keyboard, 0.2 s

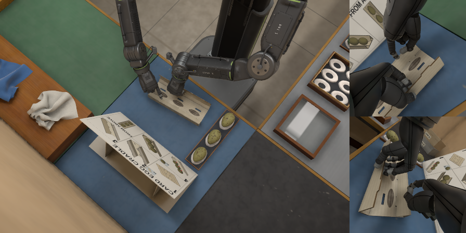R -85 1370 574, 0 100 0, 49 0 -87, 0, tips 27 66 79, 24 92 102, 5 34 54, -8 32 49, -18 31 46. L 19 1371 587, 26 90 34, 56 -43 71, 3, tips 13 -30 104, 18 -46 106, 3 -46 105, -9 -44 102, -22 -43 91. Base. Camera 1419, 1 95 31, 100 -1 0

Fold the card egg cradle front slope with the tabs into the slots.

L> a1 r6 s2 k2 j1 z23 thumb -1 11 0 index 0 -11 -1 middle 0 -10 0 ring -1 -12 0 little -1 -15 1
